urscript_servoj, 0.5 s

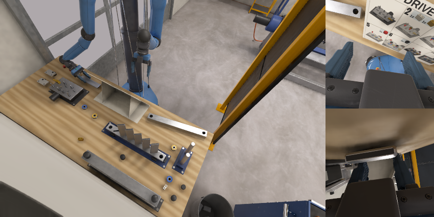R joints 75 6 50 37 -102 36, 256 -362 824, 42 74 -53, -87 50 0, 47. L joints -15 2 133 0 -112 -2, 452 115 1134, 36 -10 -93, -29 -96 -1, 94. Torso joints 842. Base. Camera 1206 180 1884, -54 8 -84, 2 100 9
servoj([1.3134, 0.1127, 0.8666, 0.6537, -1.7784, 0.6341]) # right
rq_move(127) # right
servoj([-0.2647, 0.0338, 2.3128, -0.0024, -1.9626, -0.0335]) # left
rq_move(0) # left
set_torso([0.842])
set_base([0.000, 0.000, 0.0000])

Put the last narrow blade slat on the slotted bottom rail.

servoj([1.2291, -0.0467, 1.3329, 0.7339, -1.9224, 0.7702]) # right
rq_move(163) # right
set_base([0.000, 0.000, 0.0001])
